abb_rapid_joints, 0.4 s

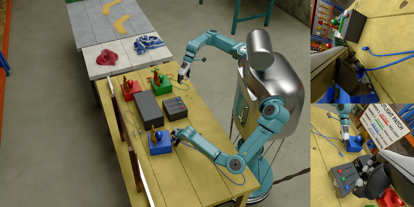R joints 83 65 -61 125 84 -70 14, 449 -205 1033, 0 0 -100, 71 70 0, 13, tips 17 27 107, 17 67 108, 6 44 74. L joints 50 31 -51 94 59 -58 -49, 547 94 832, 39 4 -92, -9 100 0, 14, tips 18 -26 106, 17 -67 107, 6 -43 74. Torso joints 281. Base. Camera 639 1074 2159, 0 -70 -71, -100 6 -6
T_ROB_R: MoveAbsJ [82.9,65.0,-61.2,124.9,84.0,-69.8,14.5], vmax, fine, tool0;
T_ROB_R: g_MoveTo 13.1;
T_ROB_R: Set_thumb [17.2,27.2,106.8];
T_ROB_R: Set_index [17.2,67.1,107.9];
T_ROB_R: Set_middle [6.5,43.7,74.3];
T_ROB_L: MoveAbsJ [50.1,30.7,-51.0,94.4,59.4,-57.9,-48.7], vmax, fine, tool0;
T_ROB_L: g_MoveTo 14.2;
T_ROB_L: Set_thumb [17.5,-25.9,106.0];
T_ROB_L: Set_index [17.4,-67.0,107.3];
T_ROB_L: Set_middle [6.4,-43.3,74.4];
Set_torso [280.5];
Set_base [0.0,0.0,0.0];

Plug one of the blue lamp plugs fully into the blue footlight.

T_ROB_R: g_MoveTo 13.3;
T_ROB_R: Set_thumb [17.1,27.3,106.9];
T_ROB_R: Set_index [17.3,67.2,108.1];
T_ROB_R: Set_middle [6.5,43.0,73.6];
T_ROB_L: MoveAbsJ [50.0,30.8,-51.0,94.4,59.4,-57.8,-48.7], vmax, fine, tool0;
T_ROB_L: g_MoveTo 7.3;
T_ROB_L: Set_thumb [17.5,-30.9,106.0];
T_ROB_L: Set_index [17.4,-63.0,107.3];
T_ROB_L: Set_middle [6.0,-43.2,73.9];
